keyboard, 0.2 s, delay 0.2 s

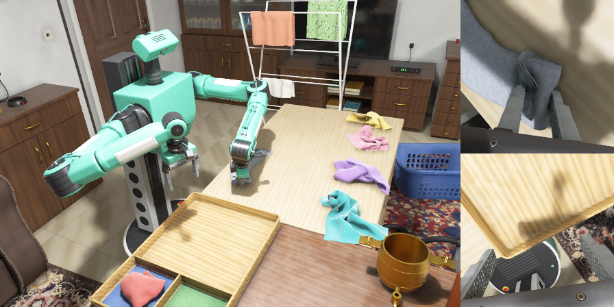R -208 693 1024, 0 100 0, -74 0 -67, 100. L -10 865 1263, -3 91 42, 7 42 -90, 29. Base. Camera 1668, -3 51 86, 100 7 0

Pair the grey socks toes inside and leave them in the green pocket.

L> a1 f1 w2 x9
